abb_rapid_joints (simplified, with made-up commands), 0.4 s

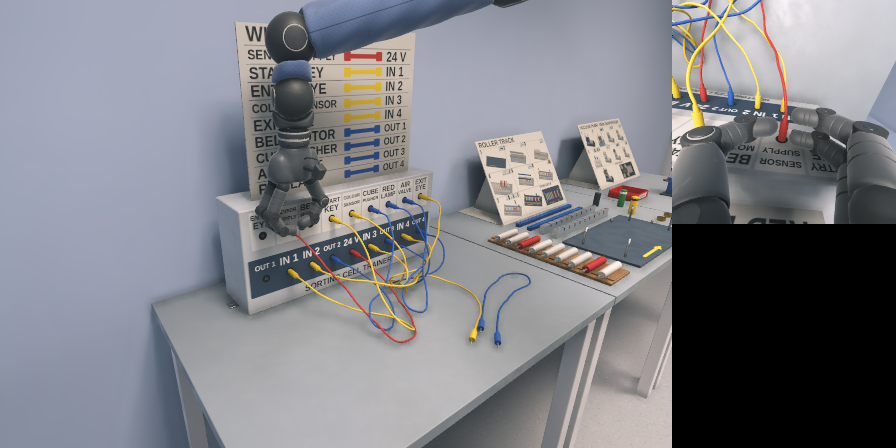R joints 87 35 -104 89 -73 -6 66, 835 -225 188, 6 -2 -100, 21 98 0, 14, tips 0 -19 159, 15 18 160, -15 18 160. Torso joints 845. Base. Camera 294 329 493, 58 -74 -36, -79 -61 -1
MoveAbsJ [87.3,35.5,-104.4,89.4,-72.9,-5.7,66.3], v10, fine, tool0;
g_MoveTo 14.0;
Set_thumb [0.0,-18.9,158.8];
Set_index [15.2,17.7,159.7];
Set_middle [-15.2,17.5,159.6];
Set_torso [845.4];
Set_base [0.0,0.0,0.0];

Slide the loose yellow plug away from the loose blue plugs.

MoveAbsJ [90.0,41.6,-106.3,100.6,-72.8,-5.5,52.5], v200, fine, tool0;
g_MoveTo 31.5;
Set_thumb [0.0,-27.9,158.8];
Set_index [15.2,26.7,159.7];
Set_middle [-15.2,26.5,159.6];
Set_torso [836.5];
Set_base [0.0,0.1,0.0];
